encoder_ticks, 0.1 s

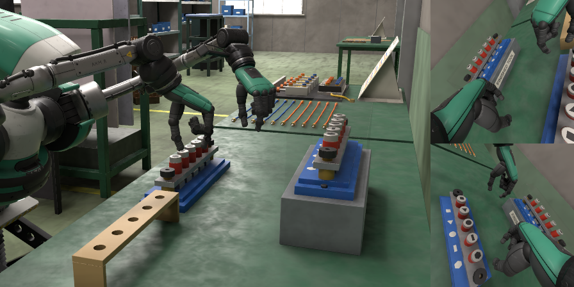R joints 147 35 -99 95 106 -65 24, 581 -26 130, -2 0 -100, 79 61 -1, 22, tips 15 21 124, 15 73 125, 6 44 73, -10 41 64, -22 40 58. L joints 136 43 -90 76 107 -74 -5, 665 169 135, -1 -1 -100, -76 65 0, 22, tips 15 -21 124, 15 -73 125, 7 -44 74, -10 -40 66, -21 -39 60. Torso joints 78. Base. Camera 913 -1015 410, -26 93 -26, 96 28 0
3721,2450,921,3128,3252,1304,2321,22,15,21,124,15,73,125,6,44,73,-10,41,64,-22,40,58,3591,2540,1029,2907,3266,1211,1987,22,15,-21,124,15,-73,125,7,-44,74,-10,-40,66,-21,-39,60,78,0,0,2048

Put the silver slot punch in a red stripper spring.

3721,2451,920,3127,3252,1303,2318,22,15,22,124,15,73,125,6,44,74,-10,41,66,-22,40,59,3591,2540,1029,2907,3266,1211,1987,22,15,-21,124,15,-72,125,7,-44,74,-10,-40,66,-21,-39,60,78,0,0,2048
